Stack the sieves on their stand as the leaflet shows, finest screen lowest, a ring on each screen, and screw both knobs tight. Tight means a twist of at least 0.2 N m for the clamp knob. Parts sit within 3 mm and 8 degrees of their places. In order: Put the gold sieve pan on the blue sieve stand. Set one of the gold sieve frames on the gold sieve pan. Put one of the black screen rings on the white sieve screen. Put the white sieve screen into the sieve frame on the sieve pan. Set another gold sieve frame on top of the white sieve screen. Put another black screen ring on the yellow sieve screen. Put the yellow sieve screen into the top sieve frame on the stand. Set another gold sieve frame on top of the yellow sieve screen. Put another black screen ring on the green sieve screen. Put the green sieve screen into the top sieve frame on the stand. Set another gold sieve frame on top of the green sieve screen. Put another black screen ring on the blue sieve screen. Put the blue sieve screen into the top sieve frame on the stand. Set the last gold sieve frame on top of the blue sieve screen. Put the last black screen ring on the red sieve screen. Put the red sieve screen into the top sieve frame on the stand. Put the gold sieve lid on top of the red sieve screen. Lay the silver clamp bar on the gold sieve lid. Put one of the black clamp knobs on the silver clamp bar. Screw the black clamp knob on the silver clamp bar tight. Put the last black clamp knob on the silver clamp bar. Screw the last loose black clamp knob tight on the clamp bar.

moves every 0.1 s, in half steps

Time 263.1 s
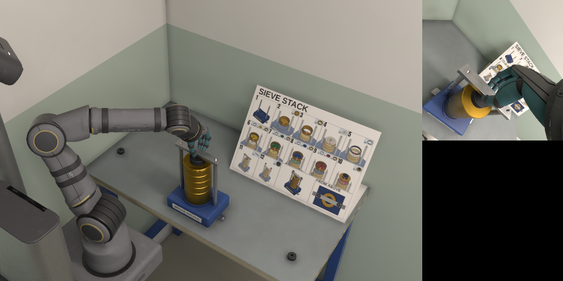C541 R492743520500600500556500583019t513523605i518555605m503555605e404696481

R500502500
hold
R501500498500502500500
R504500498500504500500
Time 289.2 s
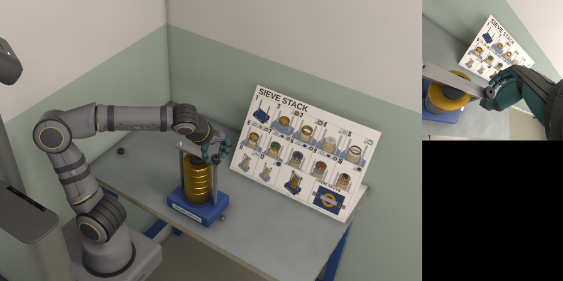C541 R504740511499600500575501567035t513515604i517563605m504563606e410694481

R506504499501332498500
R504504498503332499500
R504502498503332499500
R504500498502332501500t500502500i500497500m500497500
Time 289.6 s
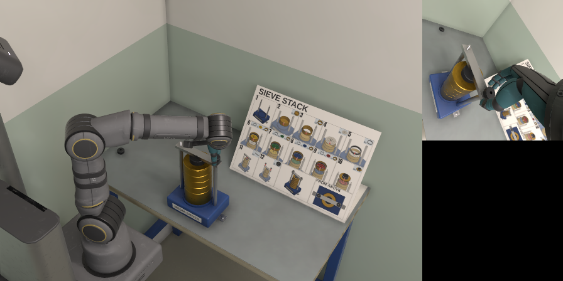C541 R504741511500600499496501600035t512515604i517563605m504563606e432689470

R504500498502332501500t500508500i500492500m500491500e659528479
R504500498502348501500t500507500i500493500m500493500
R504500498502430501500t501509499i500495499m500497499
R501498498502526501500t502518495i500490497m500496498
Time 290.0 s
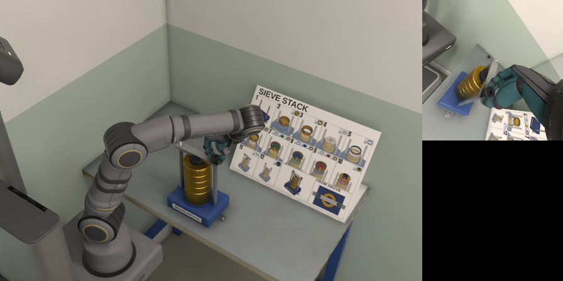C541 R505741511500600500427500568022t513521604i517556605m504556605e453693467

R499498502500604500500t503528489i500483493m500493496
R499496502500646500500t503528488i499482493m500492497
R498496503500662500500t504530487i499481492m500490496
R501496503500668500500m500491497e334498543
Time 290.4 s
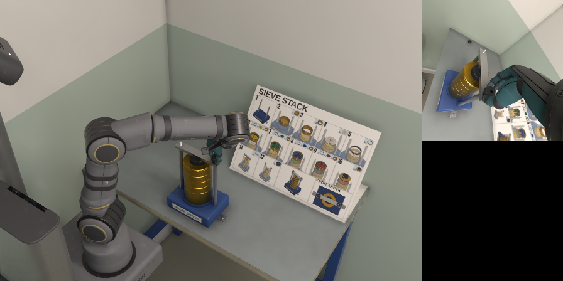C541 R505741511500600499478501598018t512524604i518554604m503554604e438689469

R501496503501670498500i499481493
R501496503501670498500m501491497
R502496501501670498500e355548589
R502496501502670497500
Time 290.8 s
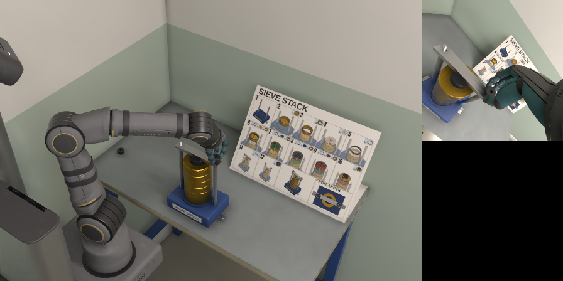C541 R504741511499600499561502580017t510525604i520553605m503555605e414692477

R502496501502672497500e404590648
R503498499500672496500t507527489i497483493
R504498500499672497500t508525489e480626680
R506498499499672497500t506519493i497487495m501491497
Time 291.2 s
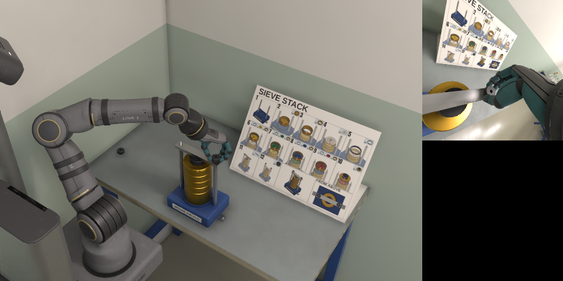C541 R504741511499600501600501504017t511526604i520555605m503556605e402706499

R504500498498672499500t501506498i499494498m500497499e566622656
R504500498497656498500t498499500i501499500m500501500
R504500498497574498500t498499500i501499500m500501500
R501500498498478499500t498498500i501500500m500502500e485490486
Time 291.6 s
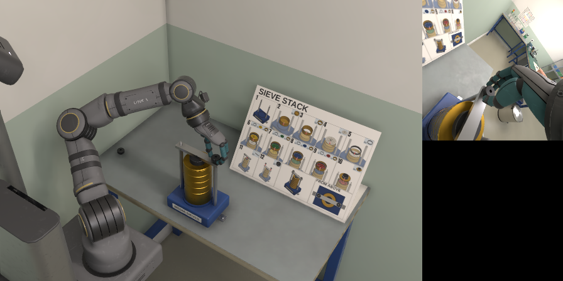C541 R505741512500600500573500432021t511523604i520556606m503558606e411721519

R499500497500396500500t499498500i500501500m500502500
R499500497500356500500t500494500i500505500m500505500e435404377
R501502498498340499500t501493500i499508499m500505499
R501504498499336497500t502494500i499508499e496382328
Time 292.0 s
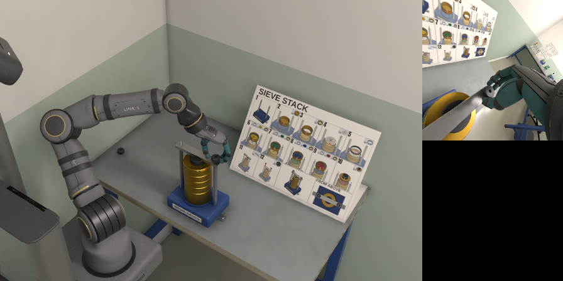C541 R504740511499600501599501486030t510519604i520561605m503562605e402709505

R501506498499334497500i498503500m500501500
R502506497501334498500e574406343
R504508498500334500500
R506506499500332500500i499499500
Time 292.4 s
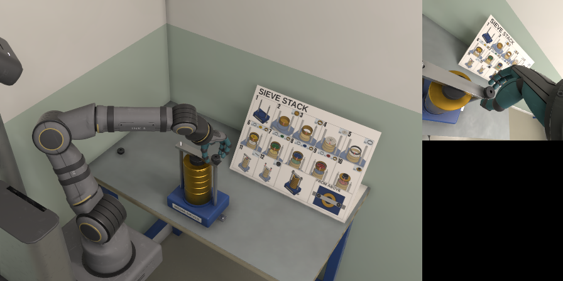C541 R504740511499600500575501566035t512516604i518564605m503563605e410694480

R506504499501332498500
R506502499501330498500
R504502498503332499500
R504500498503332499500t501502501i500497500m500497500
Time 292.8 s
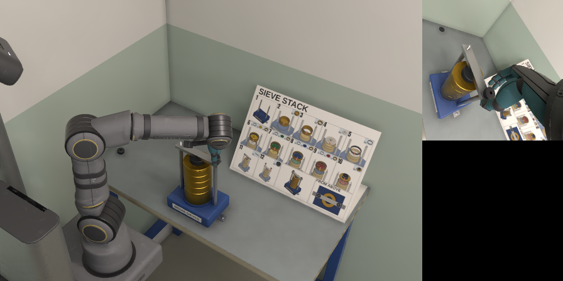C541 R504741511500600499496501600035t512516604i518564605m503563605e432689469

R502500497502332501500t501508501i500492500m500491500e657528482
R504500498502340501500t501507500m500494500
R504498498502380501500t501510498i500494499m500496499
Rt501520494i500488497m500494498
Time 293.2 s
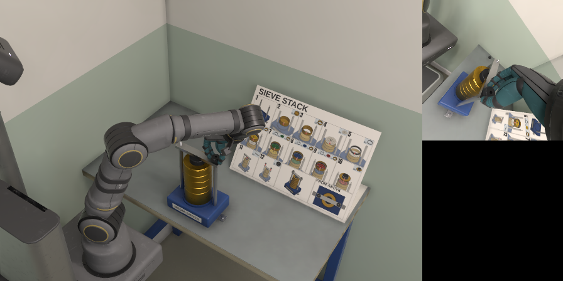C541 R505741511500600500424500565022t514521605i518556605m503556605e454693468

Rt502529488i499482493m500491496
Rt502529487i499481492m501490496
Rt501530487i499480492m501489496
hold
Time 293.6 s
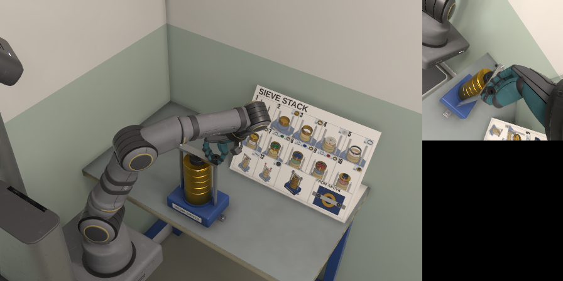C541 R505741510500600501415500553017t516525604i518554604m503555605e458695468

R498496503498508499500i499481493
R498496503498550499500i498482493
R498496503498598499500
R500496504500638500500t500528488i497485494
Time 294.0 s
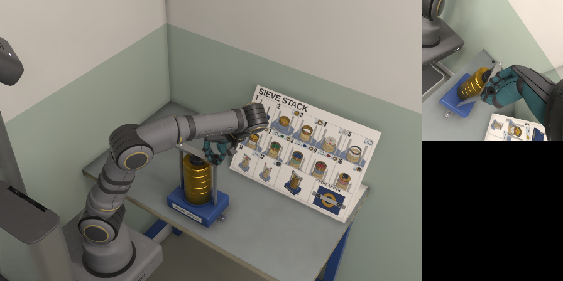C541 R505741510500600500426500567016t515525604i520552604m503554605e453693467

R500496504500658500500t501527488i497486494m500490496
R502496504500666500500t501526489i498487495m500491496
R502496504501670498500t501525490i499487495
R503496502501670498500t500524490i499488495e336512549
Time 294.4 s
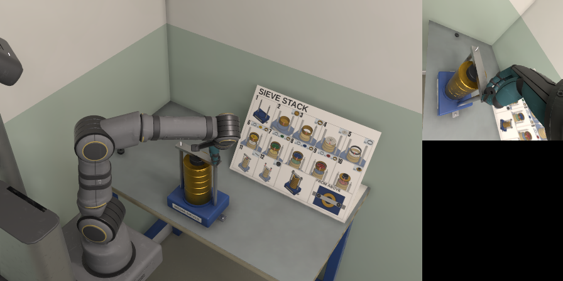C541 R504741511499600499500501600016t514524604i519552604m503554605e432689470

R503496502501670498500m501492497
R504496500501668498500t501523491e360546585
R504496500501668498500m501491496
R506496499502668497500t502524490i499487495m501489496e405584641
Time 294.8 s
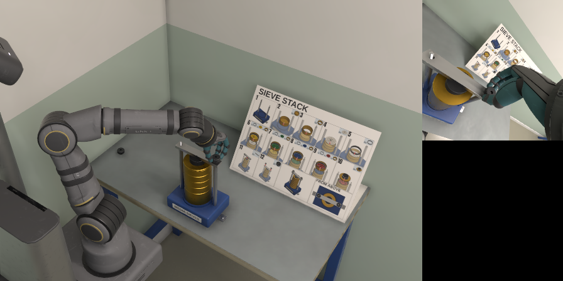C541 R504741512499600499577502564017t513525604i518553604m503556605e409694481

R504496498500668496500
R505498496499670497500i499485494m501488495e478618679
R505498496498670499500t501518493i499488496m501491496
R503498495498670499500t500506499i499496499m500496499e565618658
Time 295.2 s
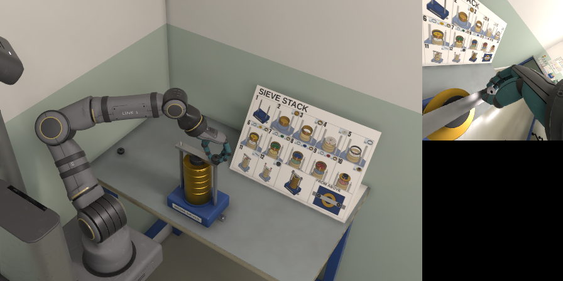C541 R505741512500600501598501482017t514526604i519554605m503557606e402710505

R501500494498654499500t500499500i499500500m499500500
R501500494498574499500t500499500i499501500m500501500
R499500494499478502500t499499500i500501500m500502500e486488484
R498498496499398502500t499499500i500502500m500503500
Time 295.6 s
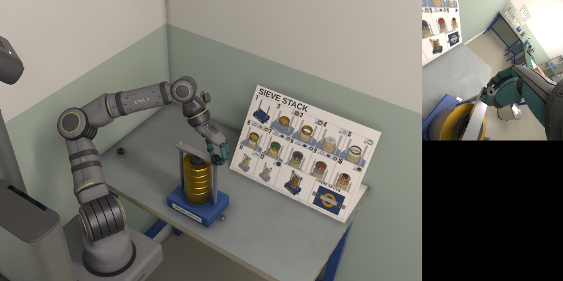C541 R505741512501600500576499435022t514523604i518556605m503558606e409720518

R497498498499356502500t499494500i500506500m500506500
R497498498500338500500t498492500i499509500e461384339
R498502499500334500500t499493500i499507500
R501504498500334500500t499497500i499502500e539394327
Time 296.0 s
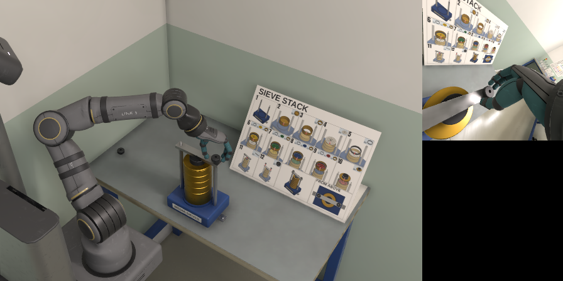C541 R504740511500600501600500497033t513517605i518563605m503563606e402704497

R503508499498334499500i500499500
R504508498498334499500
R506506499501332498500e629446406
R506504499501332498500m501500499
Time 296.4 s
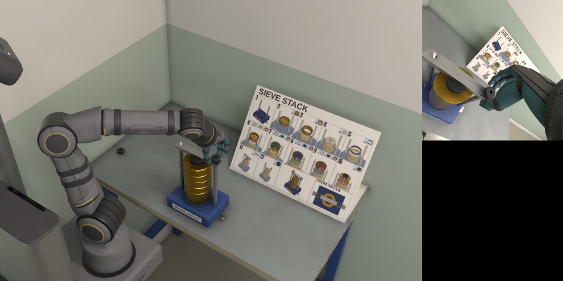C541 R504741511499600499559501581036t512515605i518563605m503564606e415691475

R506502499503330499500
R504500498503330499500
R504500498502330501500t500503500i500497500m500497500
R502500497502332501500t500509500i500492500m500491500
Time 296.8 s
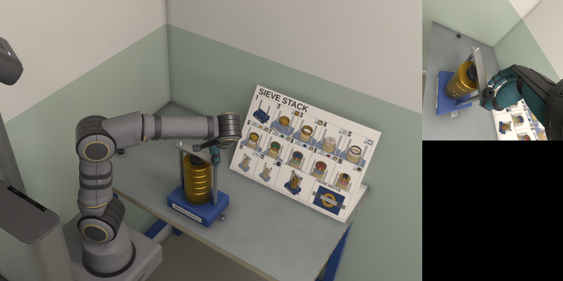C541 R504741511500600499474501597034t512516605i518562605m504563605e438689469

R503500499502348501500t500507500i500493500m500493500
R503500499502430501500t501509498i500494499m500498499
R502500501502526501500t502519494i499489496m500496498
R499498502500604500500t502529488i499483493m500493497
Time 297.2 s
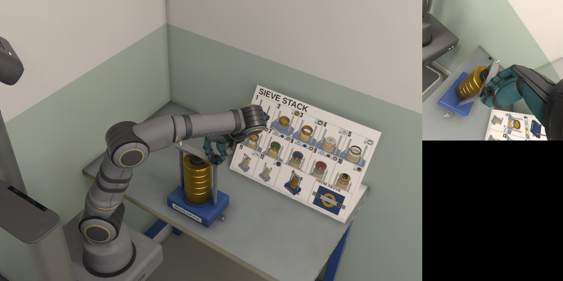C541 R505741511500600500430500571020t514523604i518555605m504557604e452692468

R497498501500646500500t502529487i499482493m500492497
R499496502500662500500t503530487i499481493m500492497
R501496503500668500500m500491497e338496529
R501496503500670500500
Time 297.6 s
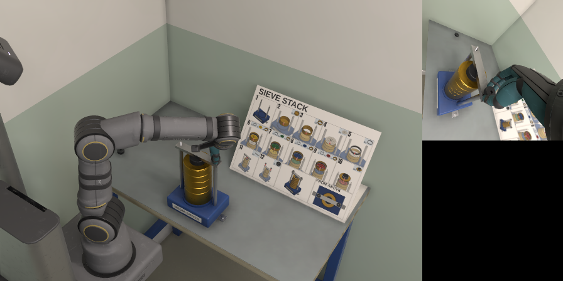C541 R504741511500600499499501600018t512524604i517554604m503555604e432689469

R503498502501672498500e345528560
R502498501501670498500
R503496499502670497500e376562609
R503496499502670497500
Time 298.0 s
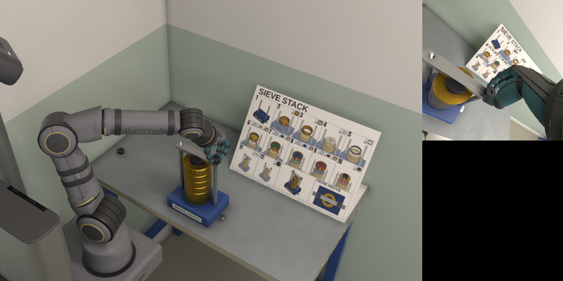C541 R504741511498600500577502564017t511525604i517555605m503556605e410693479

R504498500500670496500e435600669
R506498499499672497500
R504500498497672498500t504521492i499484494m501492497e519622679
R505500496497672498500t501507498i500494498m500497499
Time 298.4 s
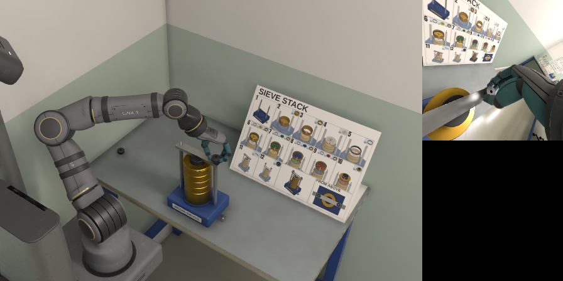C541 R505741512499600501598501482018t512526604i517556605m503557605e402708504

R503500495497656498500t500499500i500500499m500500499e583600629
R502500497497574498500t499498500i500501500m500501500
R502500497498478499500t499498500m500502500
R499500497500398500500t500498499i500502500m500503500e445438419
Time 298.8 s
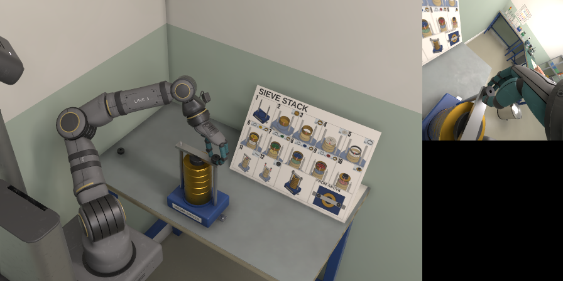C541 R505741512500600500576500435022t511523604i518558605m503558605e409718517

R499500497500356500500t500494500i500505500m500506500
R499502497498340499500t501492500i500507500e464392341
R501504498498336499500t501494501i500505500m501502500
R501506498498334499500i500501500m501500500e543400329
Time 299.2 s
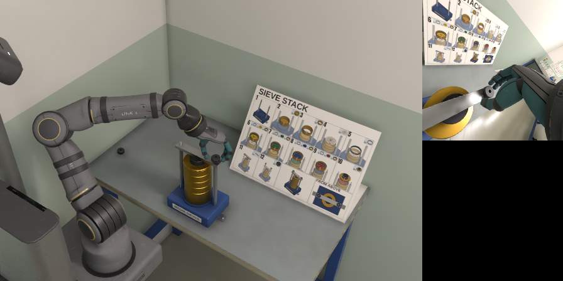C541 R504740511500600500600500508035t512516604i518564605m503563605e402703495

R504508498500334500500
R506508499500334500500
R506506499501332498500
R506504499501332498500
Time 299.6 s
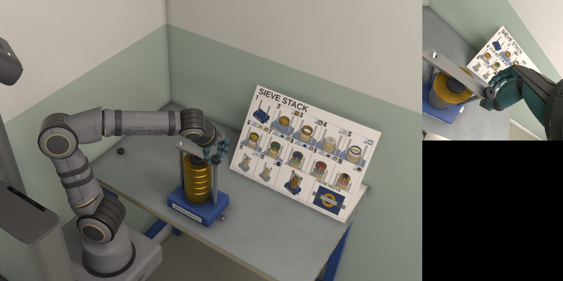C541 R504741511499600499559501581035t512515605i518563605m504563605e415691474

R504502498501330498500
R503500499503332499500
R503500499503332499500t500504500i500497500m500498500
R502500497502332501500t500509500i500492500m500492500e654526494
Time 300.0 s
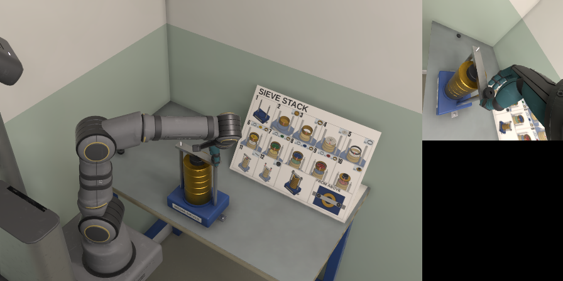C541 R504741511500600499475501597034t512516605i518563605m504562605e438689469

R502500497502340501500t500505500i500495500m500496500
R504498498502380501500t501510498i500494499
Rt502519494i500490497m500496498
Rt503529488i499483494m500492497
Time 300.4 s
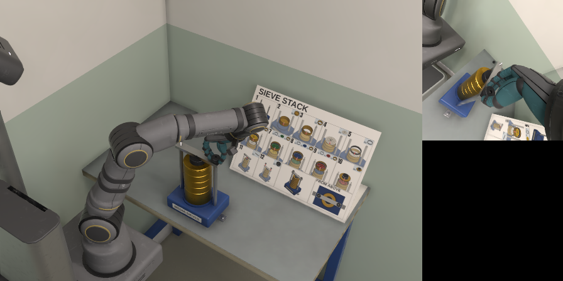C541 R505741511500600500418500558021t514523604i518556605m504557605e456694469

Rt502529487i499483493m500492497
Rt502529487i499481492m500491497
hold
R498496503500508500500
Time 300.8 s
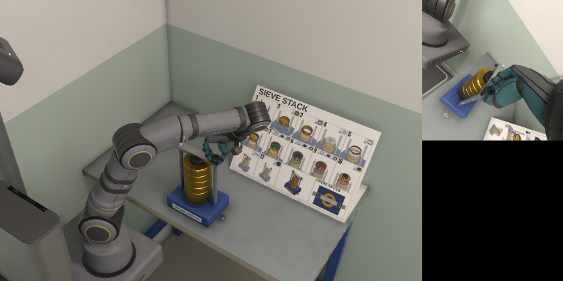C541 R505741511500600500416500554017t515525604i518555604m503555604e457694469

R498496503500548500500t501529487i499481493
R498496503498596499500
R498496503498638499500
R498496503500658500500
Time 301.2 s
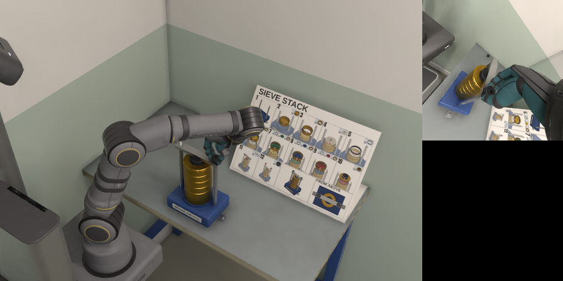C541 R505741511500600499439501580017t514525604i517554604m503555604e449691468

R500496504502668501500
R501496503503670499500
R501496503501672498500e339510536
R503496502501672498500
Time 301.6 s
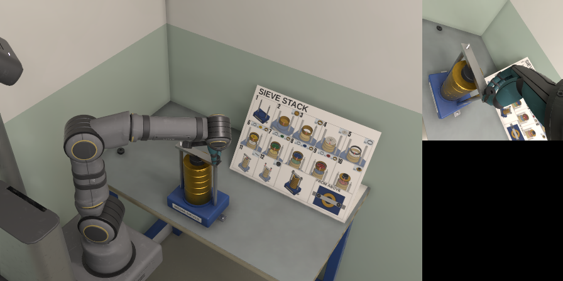C541 R504741511499600499521501598017t513525604i517554604m503555604e426689470

R503496502501670498500e359542575
R504496500501670498500
R504496500500670496500e401576636
R504496500500670496500e433594665
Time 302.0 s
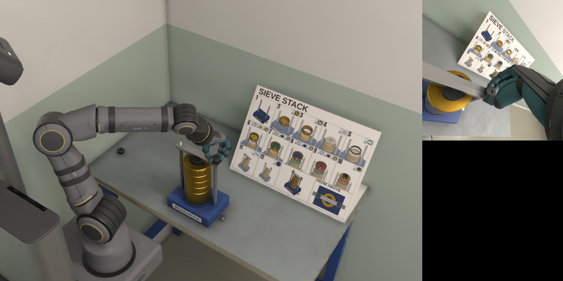C541 R504741512498600500589502546017t511526604i517555605m503556605e406696483

R504498498499670497500
R505498496499672497500t503522491i500485494m501492497e516616679
R505498496497672498500t501507498i500494498m500497499
R503500495497656498500t500499500i499500500m500500499
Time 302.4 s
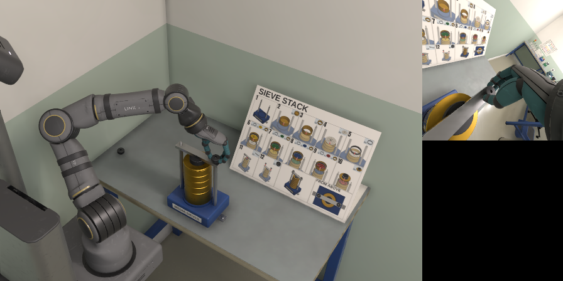C541 R505741512499600502592501461018t512526604i518556605m503557605e404712508

R503500495497574498500t500498500i499500500m500501500e541548563
R500500496498478499500t500498500i499501500m500501500
R499500497500398500500t500498500i500501500m500502500e447440415
R499500497500356500500t500493500i500505500m500506500
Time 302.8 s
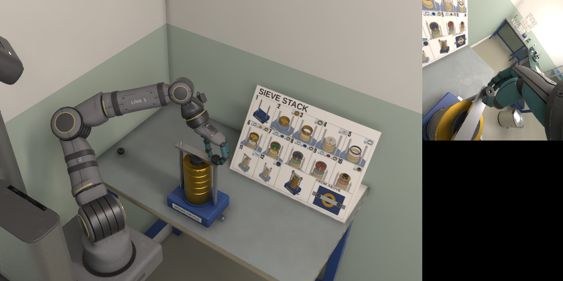C541 R505741512500600501585500447023t512523604i517559605m503559605e406714512

R501500498498340499500t500492500i500507499e467394336
R501504498498334499500t501494500m501503500
R501506498498334499500i500502500e543406331
R504508498498334499500i500499500
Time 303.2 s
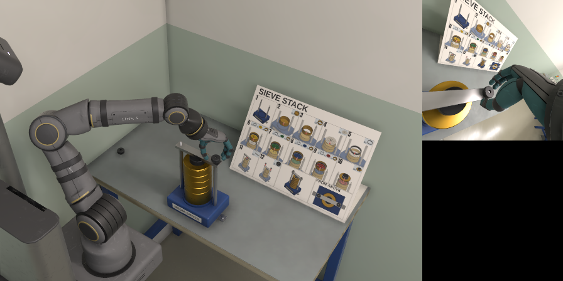C541 R504740511499600500596501529036t512516604i517565605m503563605e404698487

R504508498500334500500
R506506499501332498500
R506504499501332498500
R504502500503330499500
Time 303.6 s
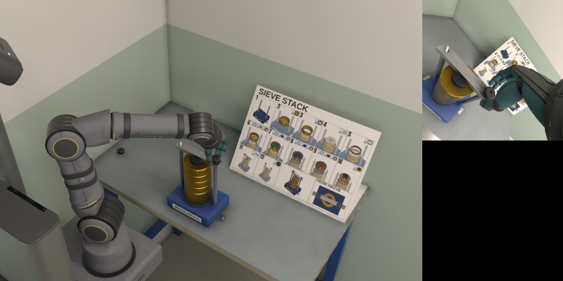C541 R504741511499600499540501592035t512516604i517563605m504563605e421690471

R503502499503330499500
R503500499502330501500t500502501i501498501m500498501
R502500497502332501500t500508501i501493501m500492501e652526498
R502498497502348501500t500511500i500489500m500489500
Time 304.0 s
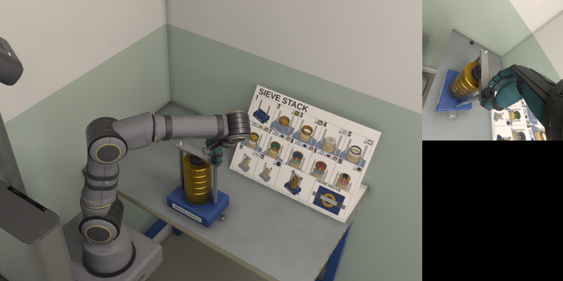C541 R504741511500600499454501589031t513517605i518561606m504561606e444690469

R502498497502430501500t501508499i500494499m500497499
R501496498502526501500t501518494i499490496m500496497
R499496502500604500500t502528488i499485493m500494496
R499496502500644500500t503530487i499482493m500492497
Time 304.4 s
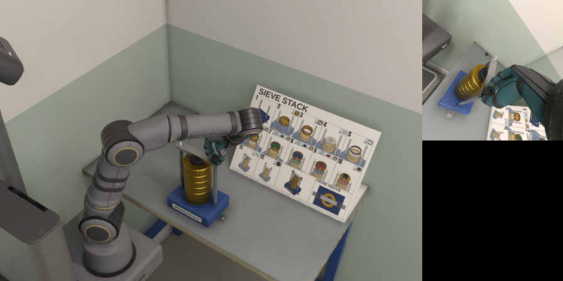C541 R505742511500600499442500581019t513524604i518555604m503555604e448691468

R500496504500660500500t503530487i499481493m500491497
R500496504503668499500
R501496503503670499500m501491497e340510530
R502496501501670498500
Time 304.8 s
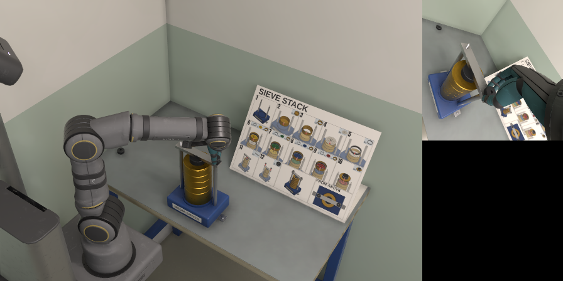C541 R504742511499600499522501598018t513524604i517554604m503555604e426689470

R502496501501670498500
R502496501501670498500e379554597
R502494501500668496500
R503496499500668496500e432588663
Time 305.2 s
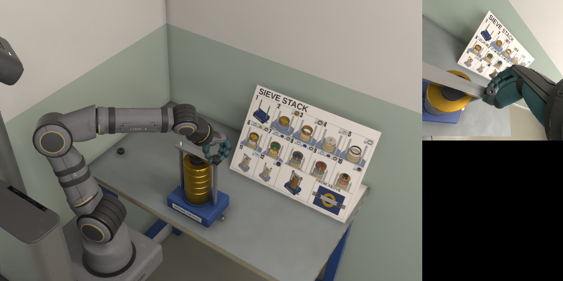C541 R504741511498600500589501545018t512525604i517556605m503556605e406695481

R504496500499670497500
R504498498498670499500t503521492i500484495m500491497e512612682
R504498498497672498500t501507498i500494499m500497499
R504500498497658498500t500499500i499500500m500500499
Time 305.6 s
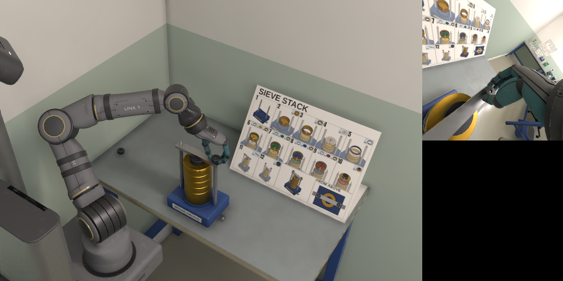C541 R505741512499600502596501472018t513526604i517556605m503556605e404710507

R502500497497584498500t499498500i499500500m500501500
R502500497498496499500t499498500i499501500m500502500e497498498
R499500497499422502500t500498500i500501499m500502500e455458439
R499500497499386502500t500494500i500505499m500506500
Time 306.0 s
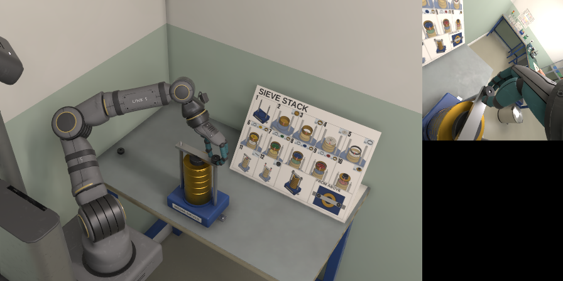C541 R505741511500600501581500441024t512522604i516559606m503559605e407714513

R501500498500372500500t500493500i501507499
R501502498498368499500i501506500m501503500
R503504499501366498500i501501500e504416352
R503504499498366499500
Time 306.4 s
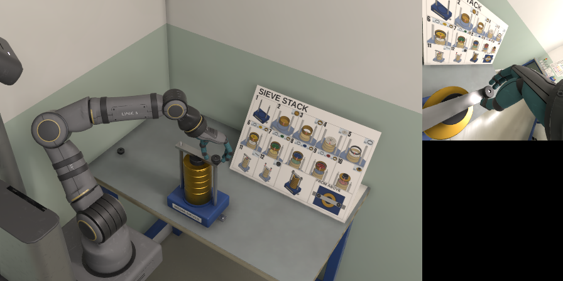C541 R504740511500600500600500505035t512516604i517565605m504563605e402702493

R503506499500366500500
R503506499498372499500t501500500
R503506499501404498500
R503504499501442498500
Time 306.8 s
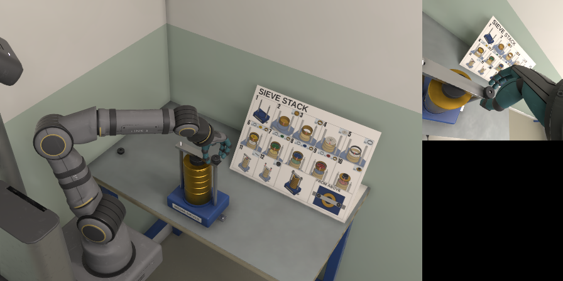C541 R504741511500600500575500566035t513516604i518564605m504563605e411693475

hold
hold
hold
hold
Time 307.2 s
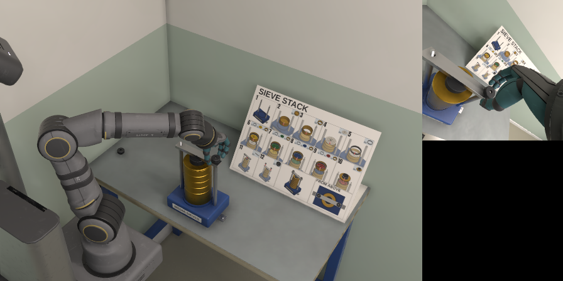C541 R504741511500600500567500574035t513516604i518564605m504563605e413692473

hold
R503500499500452500500e540488489
R504500500498402499500
R506500499500360500500
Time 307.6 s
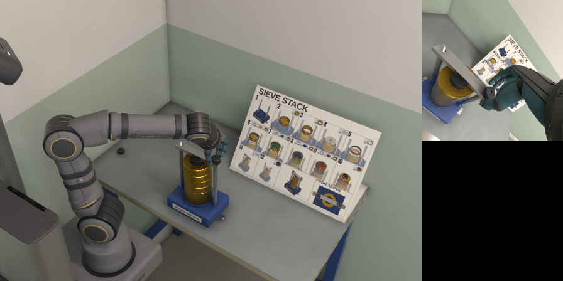C541 R504741511500600500546500589035t513516604i518564605m504563605e417690472

R506500499500342500500
R504502500502336501500
R503502499502334501500
R503502499502334501500
